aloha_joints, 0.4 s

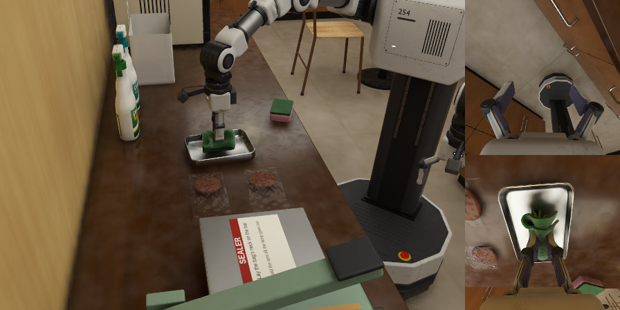R joints 110 7 43 -3 -66 35, 732 -330 921, 0 -1 -100, -65 -76 1, 14. L joints 124 0 68 0 -56 0, 680 248 958, 0 0 -100, 0 -100 0, 96. Torso joints 634. Camera 1554 307 1556, -67 -48 -56, -59 81 1
[2.164, -0.001, 1.190, -0.002, -0.971, 0.001, 1.00, 1.914, 0.129, 0.757, -0.054, -1.154, 0.605, 0.15, 0.634]

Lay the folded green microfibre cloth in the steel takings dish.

[2.163, 0.000, 1.189, -0.001, -0.972, 0.001, 1.00, 1.863, 0.122, 0.736, -0.039, -1.121, 0.591, 0.08, 0.634]
